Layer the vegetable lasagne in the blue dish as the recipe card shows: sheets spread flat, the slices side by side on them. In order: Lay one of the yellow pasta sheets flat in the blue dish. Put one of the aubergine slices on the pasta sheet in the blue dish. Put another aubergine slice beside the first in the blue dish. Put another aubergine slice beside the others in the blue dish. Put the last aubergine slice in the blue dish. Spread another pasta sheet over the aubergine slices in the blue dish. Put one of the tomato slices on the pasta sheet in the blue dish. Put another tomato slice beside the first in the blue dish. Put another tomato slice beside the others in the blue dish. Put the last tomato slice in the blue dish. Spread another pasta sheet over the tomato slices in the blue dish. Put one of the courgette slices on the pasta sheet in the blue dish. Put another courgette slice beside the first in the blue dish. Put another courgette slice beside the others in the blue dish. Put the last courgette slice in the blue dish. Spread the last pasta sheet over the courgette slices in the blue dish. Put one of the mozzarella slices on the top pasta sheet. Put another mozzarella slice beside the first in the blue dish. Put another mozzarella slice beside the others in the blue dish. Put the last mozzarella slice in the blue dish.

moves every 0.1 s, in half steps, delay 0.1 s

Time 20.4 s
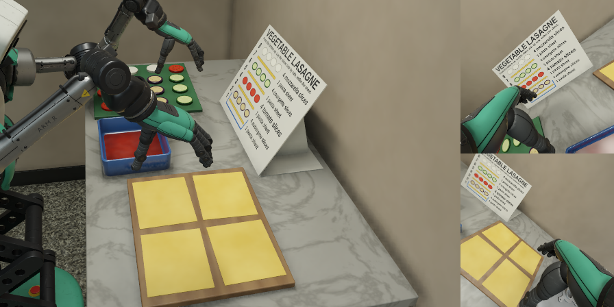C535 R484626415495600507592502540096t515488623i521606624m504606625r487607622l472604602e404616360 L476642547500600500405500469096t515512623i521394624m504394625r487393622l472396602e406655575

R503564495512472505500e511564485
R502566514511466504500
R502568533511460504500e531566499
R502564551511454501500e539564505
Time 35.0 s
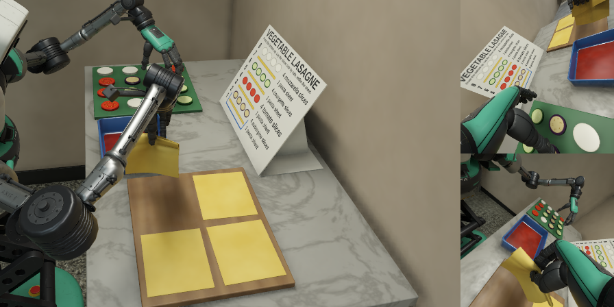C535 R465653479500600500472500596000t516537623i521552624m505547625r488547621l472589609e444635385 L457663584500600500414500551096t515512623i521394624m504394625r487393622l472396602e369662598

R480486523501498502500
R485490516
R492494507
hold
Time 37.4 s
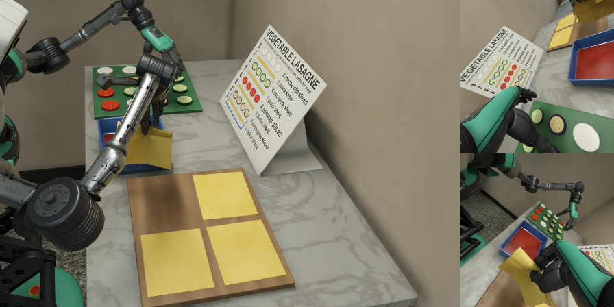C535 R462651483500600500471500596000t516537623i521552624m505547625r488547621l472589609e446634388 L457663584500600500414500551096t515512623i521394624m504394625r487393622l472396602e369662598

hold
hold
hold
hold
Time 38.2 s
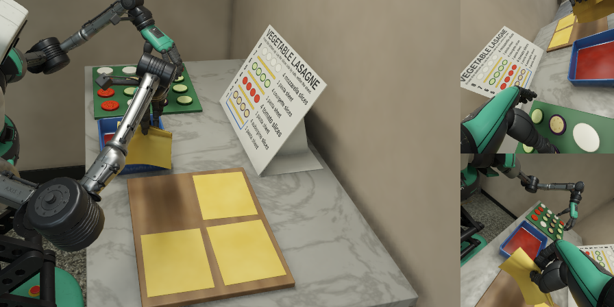C535 R462651483500600500471500596000t516537623i521552624m505547625r488547621l472589609e446634388 L457663584500600500414500551096t515512623i521394624m504394625r487393622l472396602e369662598

R490500519499494498500
R487502527500490500500
R485502537500488500500e515492529
R482502543500488500500
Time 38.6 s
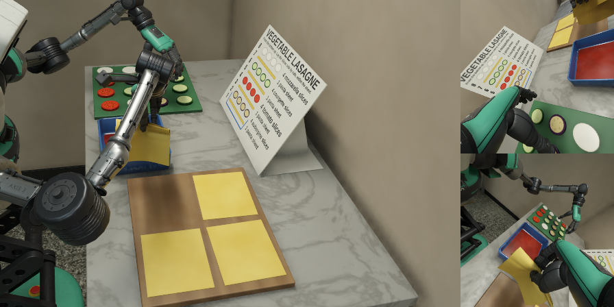C535 R460651487500600500467500594000t516537623i521552624m505547625r488547621l472589609e447634391 L457663584500600500414500551096t515512623i521394624m504394625r487393622l472396602e369662598

R480502547500488500500
R479502545500486500500
R482502543502486499500
R482502540502486499500
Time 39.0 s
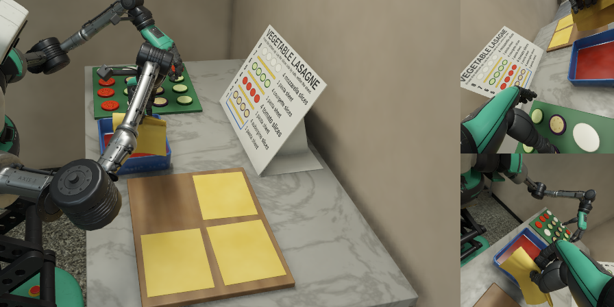C535 R456652497500600500457500590000t516537623i521552624m505547625r488547621l472589609e452633401 L457663584500600500414500551096t515512623i521394624m504394625r487393622l472396602e369662599

R482508540502486499500
R480514538500488500500
R485526529500490500500e507502523
R492538518500494500500
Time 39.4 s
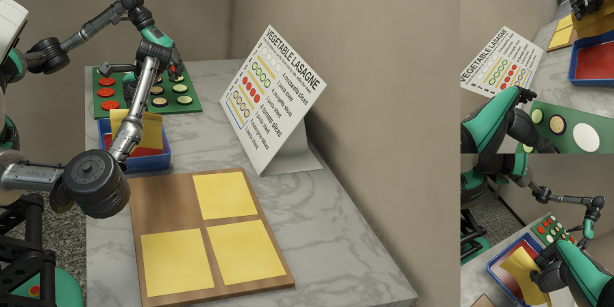C535 R452654504500600500450500587000t516537623i521552624m505547625r488547621l472589609e454633406 L457663584500600500414500551096t515512623i521394624m504394625r487393622l472396602e369662598

R497544508
R498546504500498500500
R500542500
R499536498
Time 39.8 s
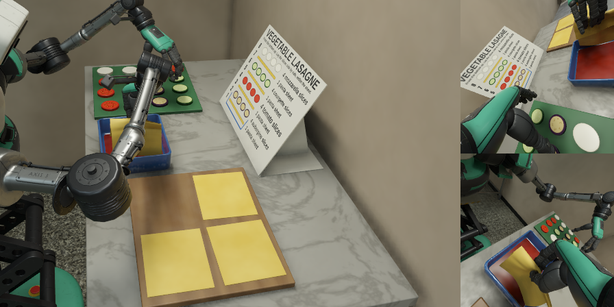C535 R452663506500600500448500585000t516537623i521552624m505547625r488547621l472589609e454636408 L457663584500600500414500551096t515512623i521394624m504394625r487393622l472396602e369662599

R500524497
R499514498
R499506498
hold
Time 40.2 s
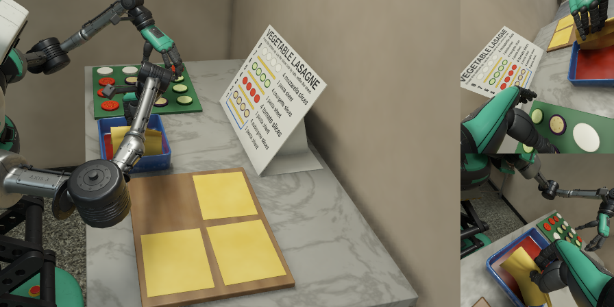C535 R452668506500600500448500585000t516537623i521552624m505547625r488547621l472589609e454639407 L457663584500600500414500551096t515512623i521394624m504394625r487393622l472396602e369662599

hold
hold
hold
hold
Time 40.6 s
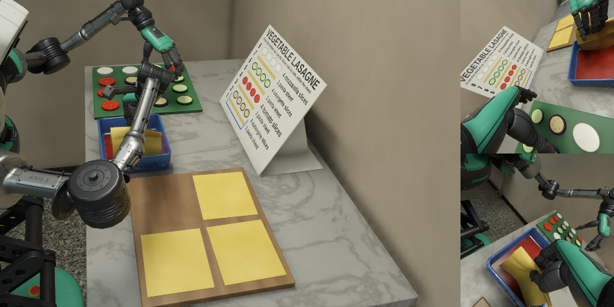C535 R452668506500600500448500585000t516537623i521552624m505547625r488547621l472589609e454639407 L457663584500600500414500551096t515512623i521394624m504394625r487393622l472396602e369662599

hold
hold
hold
hold
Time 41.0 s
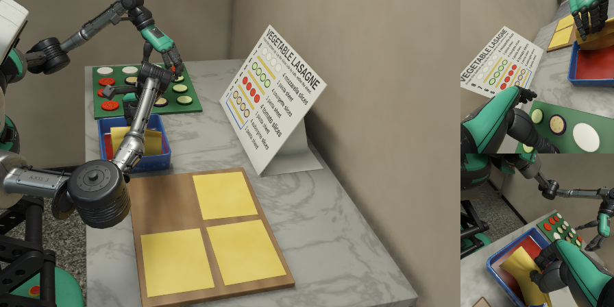C535 R452668506500600500448500585000t516537623i521552624m505547625r488547621l472589609e454639407 L457663584500600500414500551096t515512623i521394624m504394625r487393622l472396602e369662599

hold
hold
hold
hold
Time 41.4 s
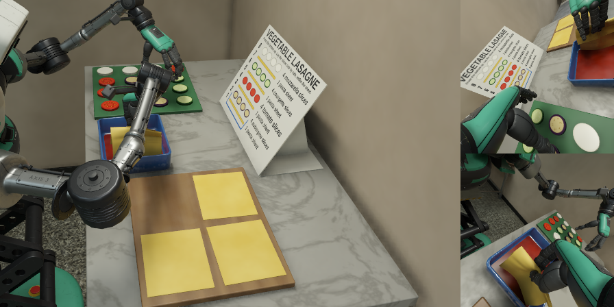C535 R452668506500600500448500585000t516537623i521552624m505547625r488547621l472589609e454639407 L457663584500600500414500551096t515512623i521394624m504394625r487393622l472396602e369662599

hold
hold
hold
hold
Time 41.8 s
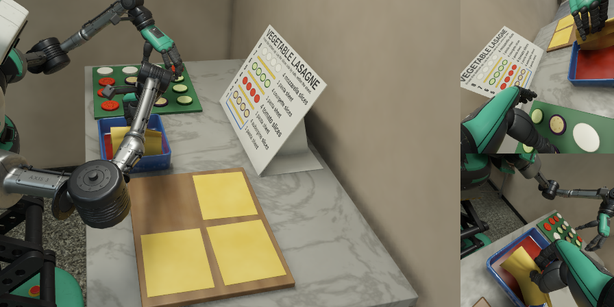C535 R452668506500600500448500585000t516537623i521552624m505547625r488547621l472589609e454639407 L457663584500600500414500551096t515512623i521394624m504394625r487393622l472396602e369662599

hold
hold
hold
hold
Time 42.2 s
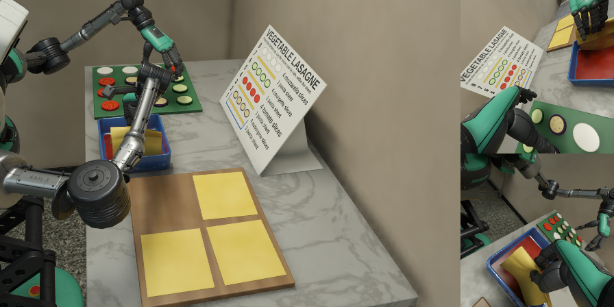C535 R452668506500600500448500585000t516537623i521552624m505547625r488547621l472589609e454639407 L457663584500600500414500551096t515512623i521394624m504394625r487393622l472396602e369662599

hold
hold
hold
R500500497
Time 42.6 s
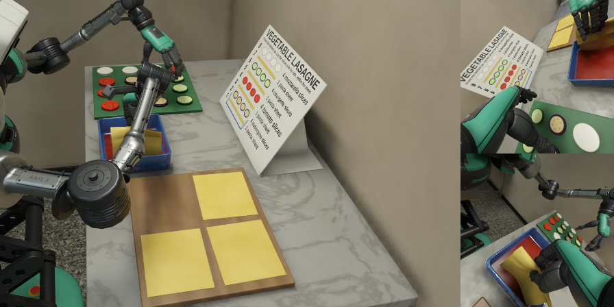C535 R452668506500600500448500585000t516537623i521552624m505547625r488547621l472589609e454639407 L457663584500600500414500551096t515512623i521394624m504394625r487393622l472396602e369662599

R500502494500498500500
R499508493500496500500
R499512493
R497518497
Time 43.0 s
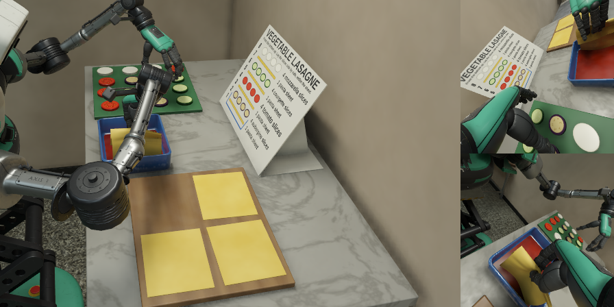C535 R452669505500600500447500585000t516537623i521552624m505547625r488547621l472589609e454639406 L457663584500600500414500551096t515512623i521394624m504394625r487393622l472396602e369662599

R495522504
R494522511502502499500
R493520517502506499500
R495518518500506500500e501498507
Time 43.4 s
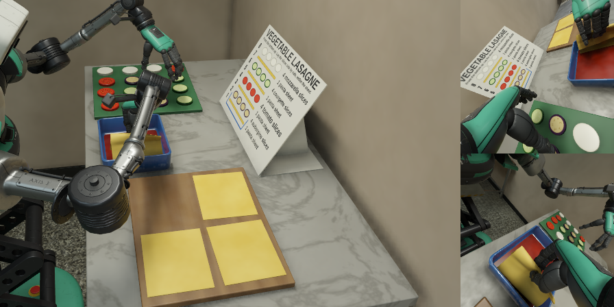C535 R451674506501600500448500585000t516537623i521552624m505547625r488547621l472589609e454641406 L457663584500600500414500551096t515512623i521394624m504394625r487393622l472396602e369662599

R496518517500506500500
R496516517500508500500
R495518515500508500500
R495518515500508500500
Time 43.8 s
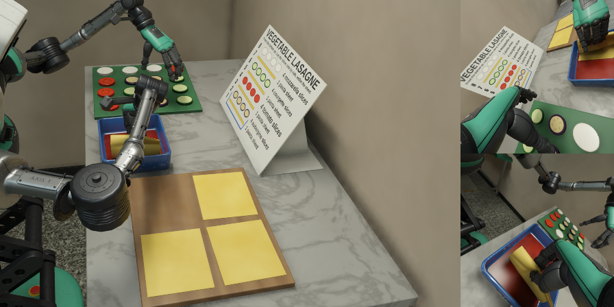C535 R450678510501600500452500588000t516537623i521552624m505547625r488547621l472589609e454641408 L457663584500600500414500551096t515512623i521394624m504394625r487393622l472396602e369662598

R495518515502508499500
R493518517502508499500
R493518517500508500500
R493518517500508500500
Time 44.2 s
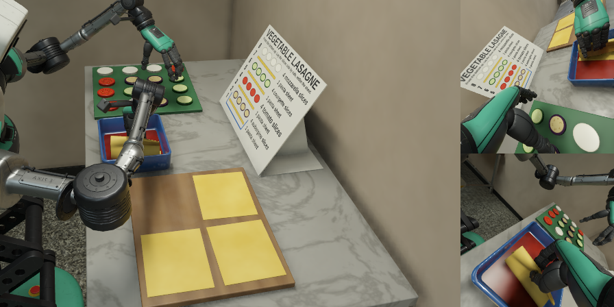C535 R449681513501600500457500590000t516537623i521552624m505547625r488547621l472589609e455643410 L457663584500600500414500551096t515512623i521394624m504394625r487393622l472396602e369662598

R493518517500508500500
R493516517501508502500
R495516515500508500500
R495516512502508499500
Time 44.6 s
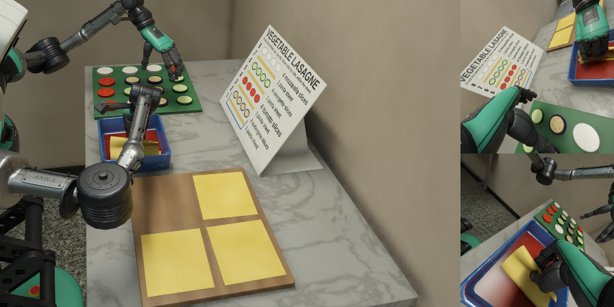C535 R448685516500600500462500592000t516537623i521552624m505547625r488547621l472589609e455643411 L457663584500600500414500551096t515512623i521394624m504394625r487393622l472396602e369662598

R495514512502508499500
R495510510
R498506507500504500500
hold
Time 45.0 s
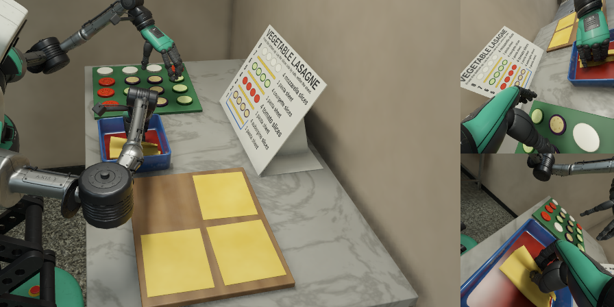C535 R447687518501600500466500594000t516537623i521552624m505547625r488547621l472589609e455644413 L457663584500600500414500551096t515512623i521394624m504394625r487393622l472396602e369662598

hold
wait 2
R500492497
R502484496500498500500
R503474495500496500500e502484499
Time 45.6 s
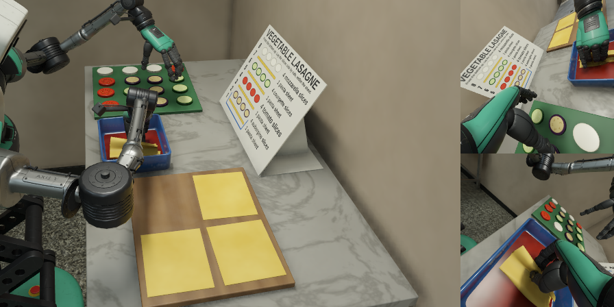C535 R447687518501600500467500594000t516537623i521552624m505547625r488547621l472589609e455644413 L457663584500600500414500551096t515512623i521394624m504394625r487393622l472396602e369662598

R503466495500496500500
R505452490500494500500
R507442486500492500500
R505438485498492501500
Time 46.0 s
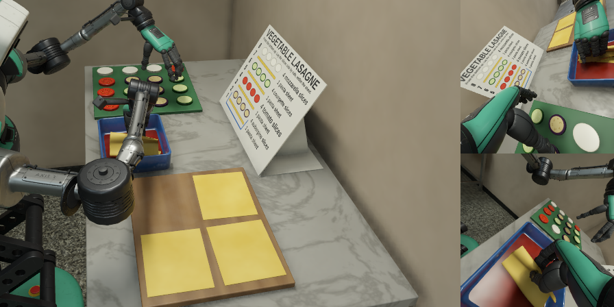C535 R448681517501600500464500593000t516537623i521552624m505547625r488547621l472589609e456641412 L457663584500600500414500551096t515512623i521394624m504394625r487393622l472396602e369662599

R504438486498492501500
R504440483498492501500e497474497
R504442480500492500500
R504444478500494500500
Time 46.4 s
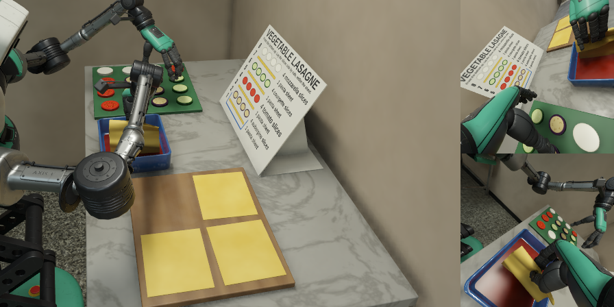C535 R449668514500600500459500591000t516537623i521552624m505547625r488547621l472589609e455637412 L457663584500600500414500551096t515512623i521394624m504394625r487393622l472396602e369662599

R503448473500494500500
R506450471500494500500
R509454468500492500500
R511466461
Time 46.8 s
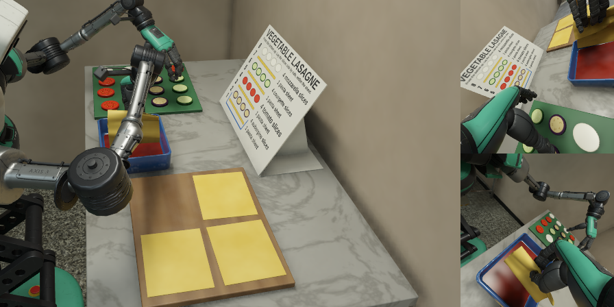C535 R450658509501600500455500589000t516537623i521552624m505547625r488547621l472589609e454634409 L457663584500600500414500551096t515512623i521394624m504394625r487393622l472396602e369662598

R515482450
R515494441e486500454
R515504439
R512520447
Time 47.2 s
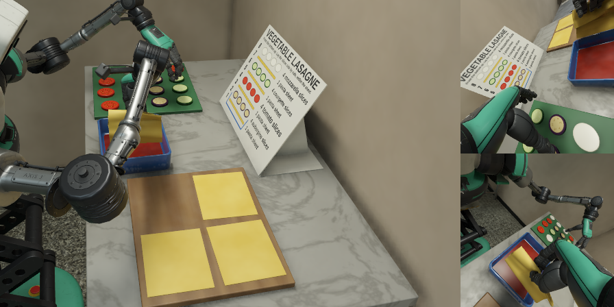C535 R453653499501600501453500588000t516537623i521552624m505547625r488547621l472589609e452633402 L457663584500600500414500551096t515512623i521394624m504394625r487393622l472396602e369662599

R511536461
R508542479
R506538492
R502528499
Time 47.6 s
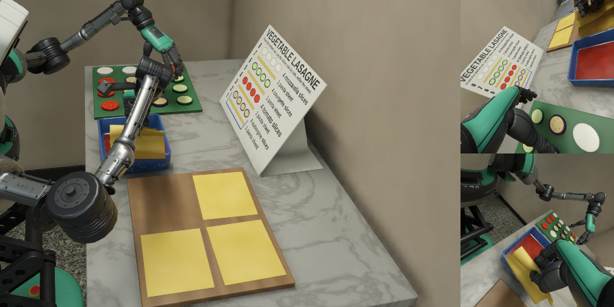C535 R455659491500600501453500588000t516537623i521552624m505547625r488547621l472589609e450637394 L457663584500600500414500551096t515512623i521394624m504394625r487393622l472396602e369662599

R500522500
hold
hold
hold
